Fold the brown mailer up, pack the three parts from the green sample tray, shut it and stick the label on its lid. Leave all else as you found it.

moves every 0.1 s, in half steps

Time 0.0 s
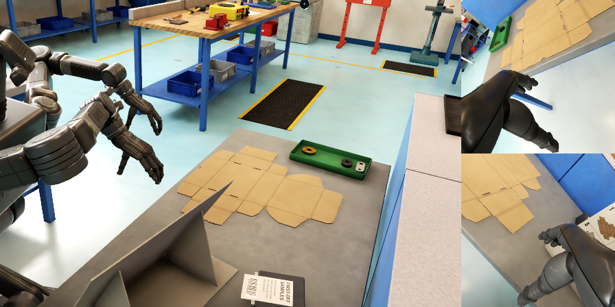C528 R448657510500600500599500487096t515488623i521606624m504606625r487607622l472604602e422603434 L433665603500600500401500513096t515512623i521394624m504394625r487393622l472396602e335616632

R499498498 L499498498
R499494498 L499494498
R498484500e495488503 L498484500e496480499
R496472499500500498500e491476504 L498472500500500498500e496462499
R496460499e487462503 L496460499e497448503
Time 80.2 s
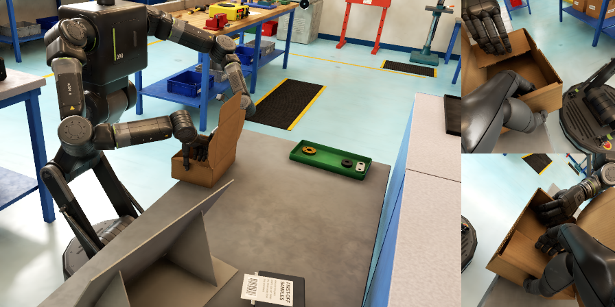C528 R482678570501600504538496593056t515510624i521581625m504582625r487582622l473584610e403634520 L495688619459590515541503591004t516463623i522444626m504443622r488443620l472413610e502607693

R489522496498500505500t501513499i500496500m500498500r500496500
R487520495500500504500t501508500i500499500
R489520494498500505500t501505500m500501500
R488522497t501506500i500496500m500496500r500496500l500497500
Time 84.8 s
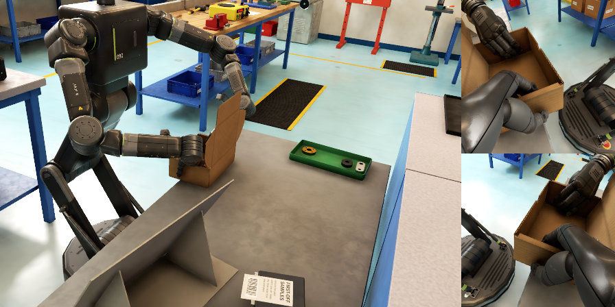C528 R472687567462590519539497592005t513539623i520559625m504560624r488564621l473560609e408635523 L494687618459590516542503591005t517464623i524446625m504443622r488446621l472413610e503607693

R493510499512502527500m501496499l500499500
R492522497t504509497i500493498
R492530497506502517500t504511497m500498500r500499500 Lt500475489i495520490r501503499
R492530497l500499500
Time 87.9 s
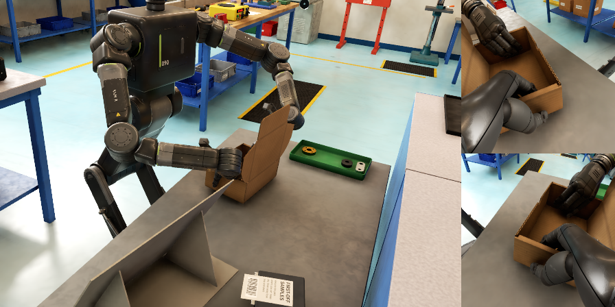C528 R506683546463589526553497585004t514539623i521558625m504558624r488558620l473556609e435634515 L537684593462590523557503582005t516464623i522446625m504443622r489445621l472413610e555605668

B539511478
B528508484
B517505490
hold
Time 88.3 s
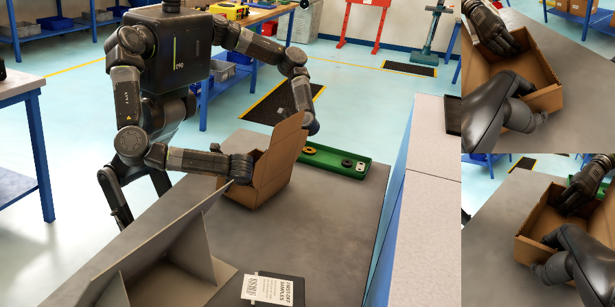C528 R514683540464589528556497583004t514539623i521558625m504558624r488558620l473557609e442634511 L547684586463590525560503580005t516464623i522446625m504443622r489445621l472413610e570605658

hold
hold
hold
hold
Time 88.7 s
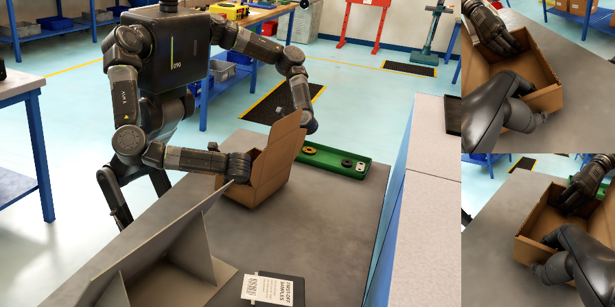C528 R512683541465589528556496583004t514539623i521558625m504558624r488558620l473557609e443634511 L545684586464590525560503580005t516464623i522446625m504443622r489445621l472413610e570605658

hold
hold
Lt501476490r500504498
hold
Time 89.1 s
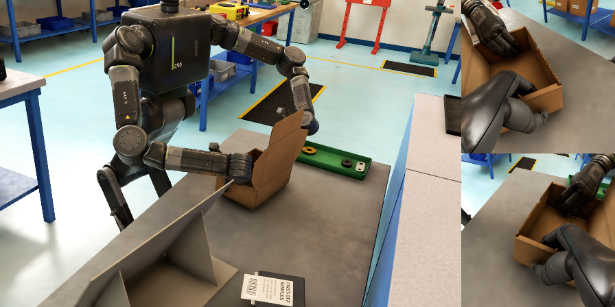C528 R513683540464589528556497583004t514539623i521558625m504558624r488558620l473557609e443634511 L546684586463590525560503580005t516464623i522446625m504443622r489445621l472413610e570605658

hold
hold
R521498482 L521498482
R543498463 L543498463
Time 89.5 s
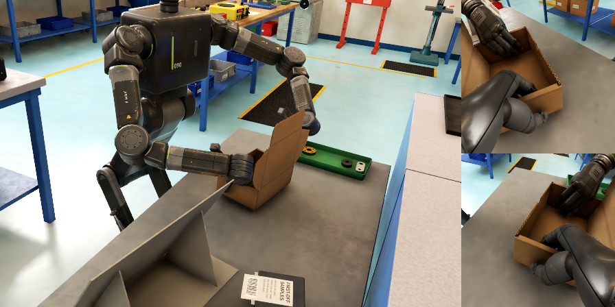C528 R515683538465589528556496583004t514539623i521558625m504558625r488558621l473557609e444634511 L548684584464590525560503580005t516464623i522446625m504443622r488445621l472413610e570605657

R557498453500502500500 L556496451
R554500455 L553498453
R533508471 L533508471499502498500
R512516489 L510518490
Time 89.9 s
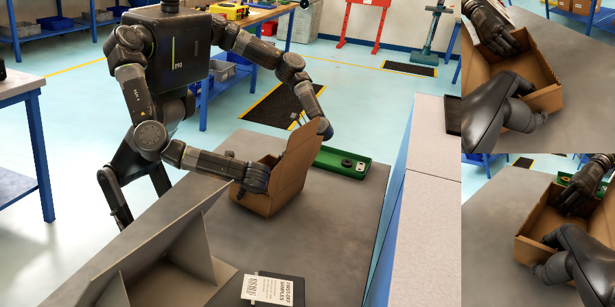C528 R524685531464589529557496582004t514539623i521558625m504558625r488558621l473557609e456630513 L558685576463590525561503579005t516464623i522446625m504443622r488445621l472413610e568608646

R498520501 L496520501
R497516502 L497514502e496506491
R498510501 L498508501e497502492
R498506501 L498506501e498502494
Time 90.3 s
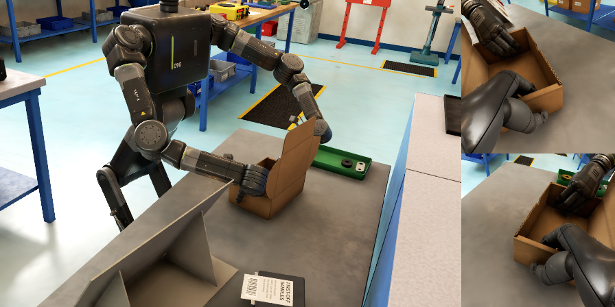C528 R524687531466590528557496582004t514539623i521558625m504558624r488558621l473557609e457631514 L557687576465590524561503579005t516464623i522446625m504443622r488446621l472413610e567609644

Rt503525488m501492496r500498500l499499500 Le498502497
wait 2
R498506501 L498500501
L498498501t501481493i498516493r500503499
R498508501 Lt500494498i499505498r500501500
Lt500501500i499500500m500499500r500499500
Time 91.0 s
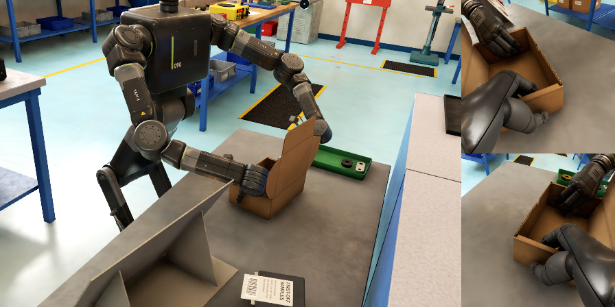C528 R524687531466590527556496582004t514539623i521558625m505558624r488558621l472556609e457631514 L557687576465591524561503579006t516466624i524446625m504443622r488446621l472413610e567609644

L497498502t500501500i498498500m500498500
Lt500501500i500498500m500497500r500498500l500498499
Rm499493497r500497499l500499500 Lt500501499i500498499m500497500r500497500l500497499
Lt500503500i500496500m500496501r500496500
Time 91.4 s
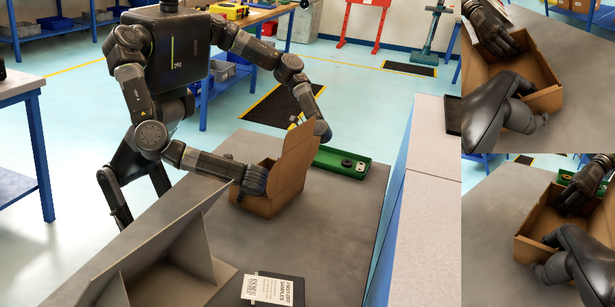C528 R524687531466590527556496582004t514539623i521558625m504558624r488557621l472556610e457631514 L557687576464590524561503579011t516468624i522443625m504440622r488443621l473413610e567609644

Lt500503500m500499500l500497499
Lr500497500
Li500495500m500499501r500494500
L497492502t500503500i499493500m500496502r500492501l500496499
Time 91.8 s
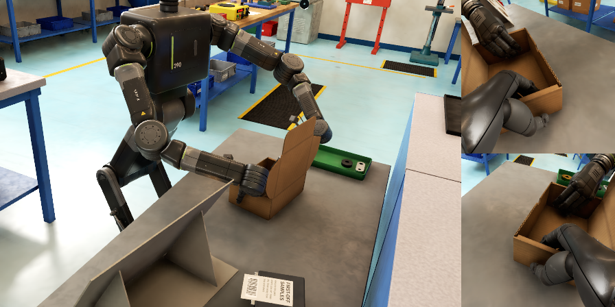C528 R524687531466590527556496582004t514539623i521558625m504558624r488557621l472556610e457631514 L557687576464590524561503579017t515470624i522438625m504438623r488438621l473412610e567609644

L489456508t500509500i499488500m500489502r500490501l500493497
L481420514t500514500i499485500m500485501r500489501l500491496
L479410515t500514501i499486500m500485501r499489500l500490496e524444549
L482426516r499489500l500494498e517452537
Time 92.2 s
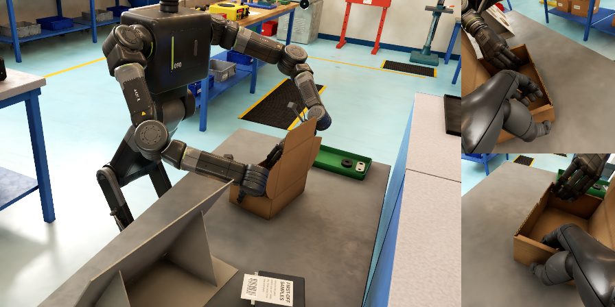C528 R525687531466590528557496582004t514539623i521558625m504558624r488557621l472556610e457631514 L554674579465590524561503579047t515484624i521422625m504422625r488425622l473401605e571602651

L482438513l500499500e511462529
L484440509498496501500i500499500l500501501e510466530
L484442502494486495500l500502501
Rt501525488i499484493m501493497l501500500 L484444495489472488500l500501501
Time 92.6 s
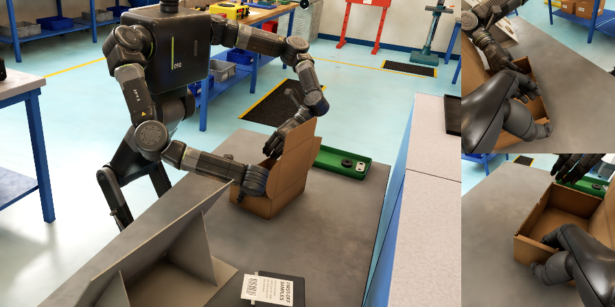C528 R525687531466590528557496582004t514539623i521558625m504558624r488557621l472556610e457631514 L551663580465592520556503583052t515487625i521420625m504420625r487419622l473403606e573594658

L486442488486464485500l500502501
L490440483485462486500l500503501
L495438479485464486500l500503501
L497434475485464486500l500504502e499444533
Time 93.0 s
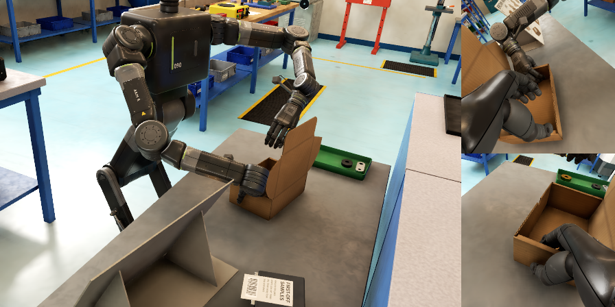C528 R525687531466590528557496582004t514539623i522558625m505558624r488557621l473557610e457631514 L550651576472596503534508594052t515487625i521420625m504420625r487419622l473406607e573586669

L501432472485462486500l500504502
L505432469485462486500
L508434467485462486500l500504501
Rr501497499l499499499 L508432464485462486500l500502500
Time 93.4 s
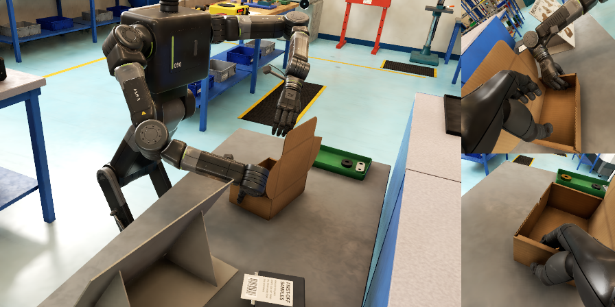C528 R525687531466590528557496582004t514539623i522558625m505558624r488557621l473557610e457631514 L551638569483598487510515598052t515487625i521420625m504420625r487419622l473412609e573573672

L509434461486462488500l500503500e495446494
L511438462486462488500l500503499e498482494
L516442458486462488500l500504499
L518446457483462488500l499502499
